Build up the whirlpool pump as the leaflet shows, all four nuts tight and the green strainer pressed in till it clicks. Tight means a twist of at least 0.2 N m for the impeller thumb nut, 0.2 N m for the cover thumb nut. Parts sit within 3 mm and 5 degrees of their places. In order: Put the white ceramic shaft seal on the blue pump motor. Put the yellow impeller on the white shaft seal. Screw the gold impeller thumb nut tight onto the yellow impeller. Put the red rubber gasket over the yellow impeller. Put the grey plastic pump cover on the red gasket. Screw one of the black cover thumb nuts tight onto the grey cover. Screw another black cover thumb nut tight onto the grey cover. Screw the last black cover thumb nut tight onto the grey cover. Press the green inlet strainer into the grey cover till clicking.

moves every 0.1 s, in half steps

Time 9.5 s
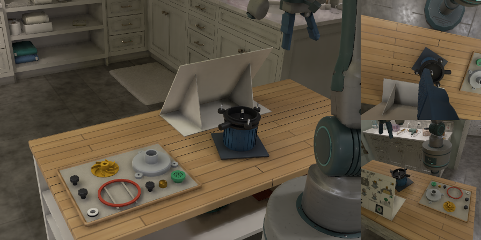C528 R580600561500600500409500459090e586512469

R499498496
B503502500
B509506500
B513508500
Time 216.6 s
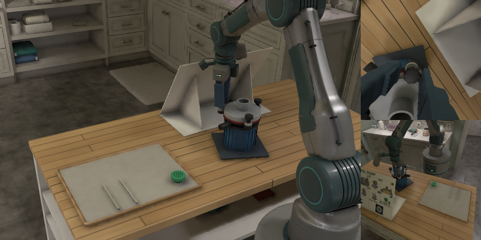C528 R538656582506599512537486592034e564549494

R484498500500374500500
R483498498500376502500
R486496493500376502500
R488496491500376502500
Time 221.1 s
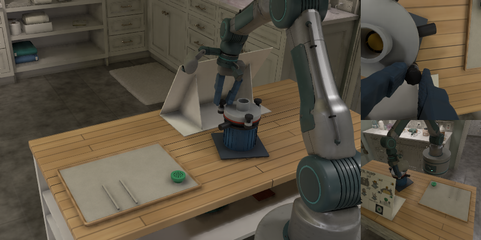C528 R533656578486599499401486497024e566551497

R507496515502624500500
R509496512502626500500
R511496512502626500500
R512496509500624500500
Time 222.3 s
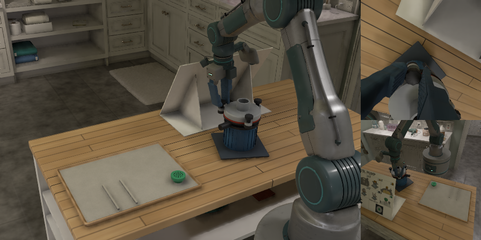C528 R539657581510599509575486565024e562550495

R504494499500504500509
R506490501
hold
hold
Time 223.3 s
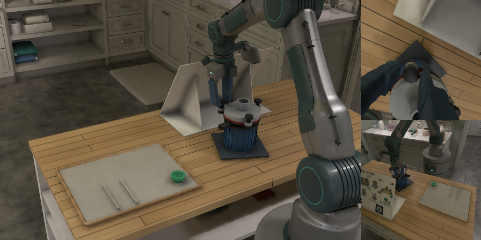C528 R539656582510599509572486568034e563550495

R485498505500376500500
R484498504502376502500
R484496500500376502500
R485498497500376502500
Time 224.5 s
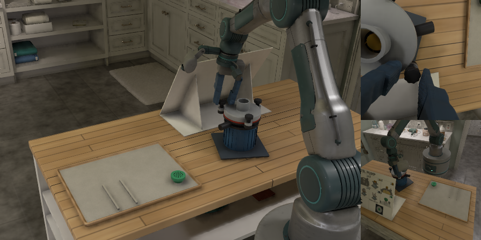C528 R532656578487599497403486478034e566551497

R509500484500376500500
R513498485500376500500
R513496487500376500500
R516498490500376498500
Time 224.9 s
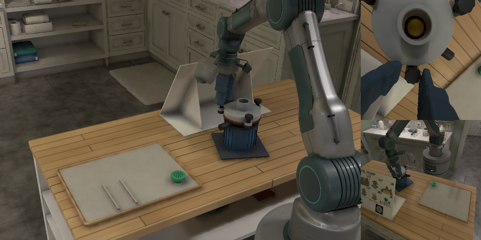C528 R534656575493599488454486412034e565553500

R518500496500376498500
R518500498500376498500
R517500502500376498500
R515498505500376500500
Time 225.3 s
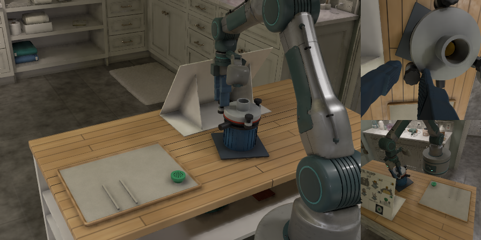C528 R538656575505599487537486408034e563554500

R512498508500374500500
R512500509500376500500
R508500510502376498500
R505498513502384498500
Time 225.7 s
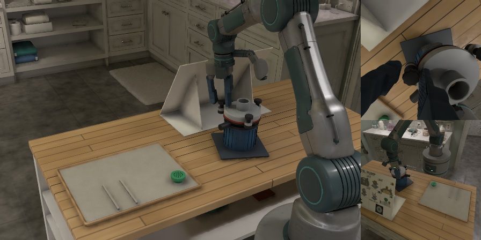C528 R540657577513599495594486469034e562553499

R498496509502424500500
R497498503500468500477
R498498498
R498498498
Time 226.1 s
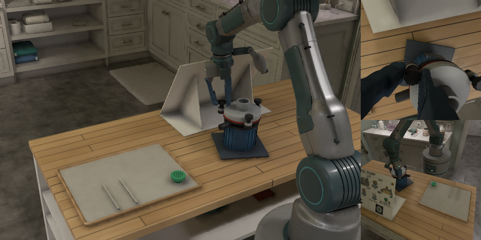C528 R540657579514599500599486503026e561553498

hold
hold
hold
R500498492502548502500
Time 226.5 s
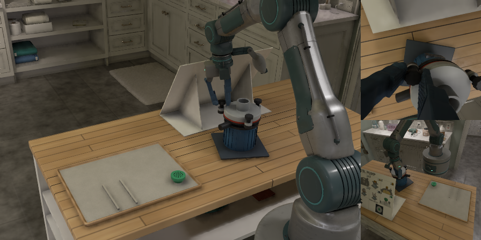C528 R540657579514599500599486501025e561553498

R497498486502598502500
R494498483500624502500
R493498485498624500500
R489498488500624500500
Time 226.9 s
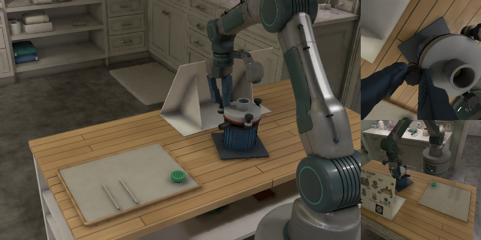C528 R539657576510599490567486427025e562554500

R487498489500624500500
R486498493500624502500
R485498495500624502500
R485498499500626502500
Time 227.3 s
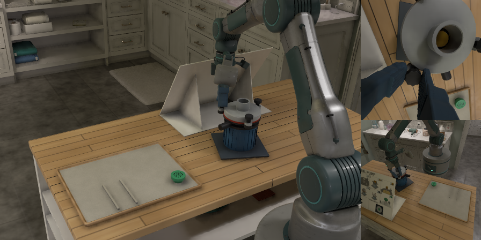C528 R536657575499599486488486402025e563555501

R486498503500626500500
R487498507500624500500
R490498508502624500500
R492498512502624500500
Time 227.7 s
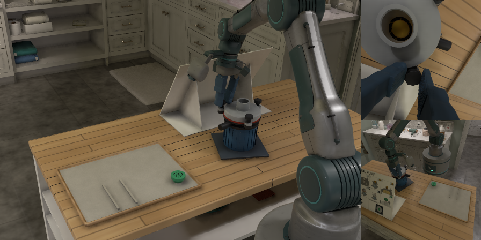C528 R534657576490599491423486438025e565553500

R495498513502624500500
R497498515502624500500
R501498514502624500500
R505498515502624500500
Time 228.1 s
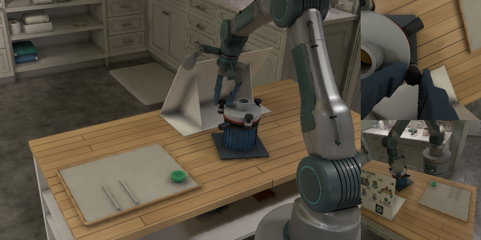C528 R533657579487599503405486529025e566550496

R507498515502624500500
R511498512502624500500
R512498509502624500500
R516498507502624498500
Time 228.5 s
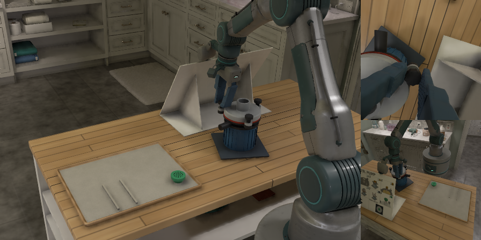C528 R534657582493599512451486586025e566549494

R517498502500624498500
R516498500500624498500
R518496496500626500500
R515498493500626500500
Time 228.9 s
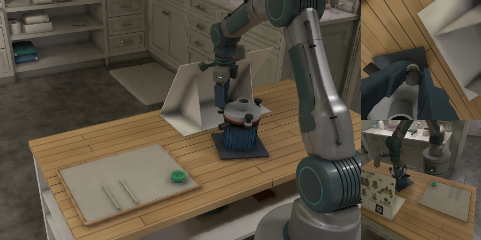C528 R537657582504599513534486593025e564549494

R514498491500616498500
R508498492500576498500
R505498495500532500514
R504494499500506500509
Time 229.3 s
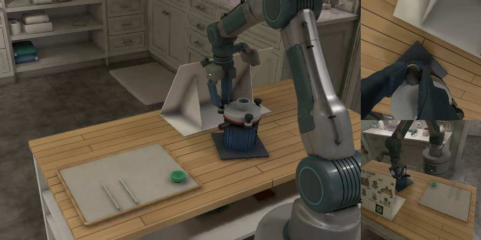C528 R539657581511599509578486561026e562551495

R506492501
R504492501
hold
hold
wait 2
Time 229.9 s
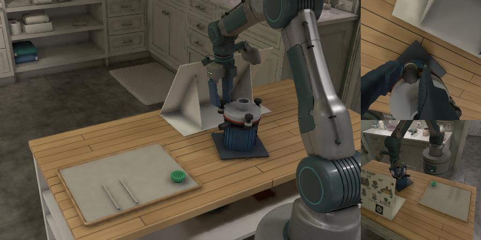C528 R540656581511599508578486561034e563551495

hold
R494498501500452500500
R489498507500404500500
R487496505500376500500
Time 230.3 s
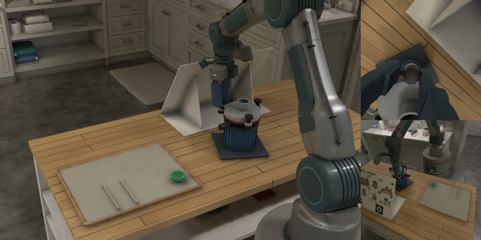C528 R538656582508599511556487582034e563550495

R486496501500374502500
R483496498500374502500
R483496496500376502500
R484496493500376502500
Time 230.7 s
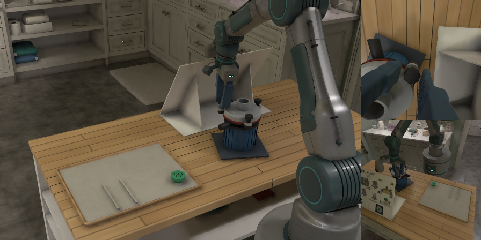C528 R535656582495599512464487592034e565549494

R486498491500376502500
R489498486500374502500
R490498482500374502500
R494498481500374502500
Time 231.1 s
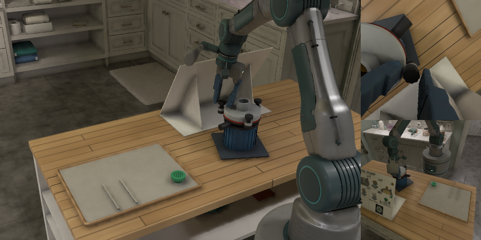C528 R532656580487599505406486531034e566549495

R498498480500376500500
R502496481500376500500
R506496480498376500500
R510498481498376500500
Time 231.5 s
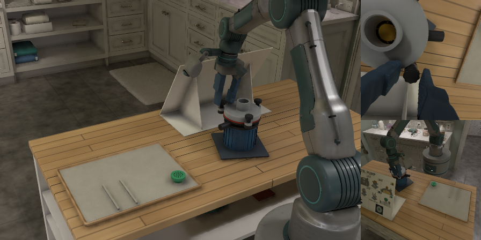C528 R532656577487599495410486458034e566551497

R511500485500376500500
R514498489500374500500
R516498490500374498500
R517498494500376498500
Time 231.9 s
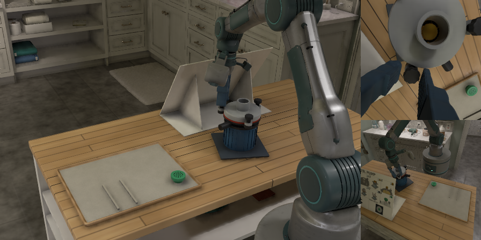C528 R536656575497599487485486402034e564553500

R518498498500376498500
R516500500500376498500
R515500505500376498500
R512500508500376500500
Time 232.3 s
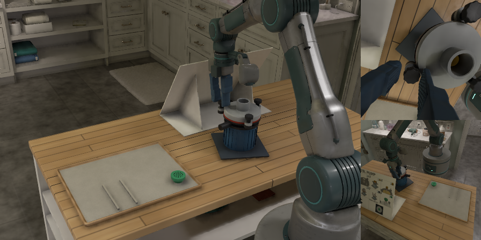C528 R538656575508599489556486418034e562554500

R511498512500376500500
R509498512502376500500
R505498513502384500500
R500498508502424500500
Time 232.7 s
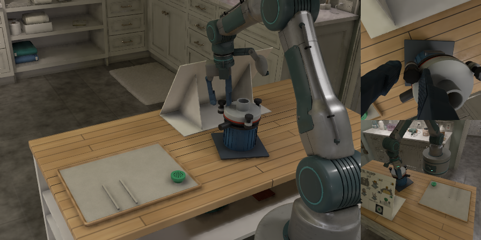C528 R540656578513599498598487489034e562553498

R497498503502468500477
hold
hold
hold
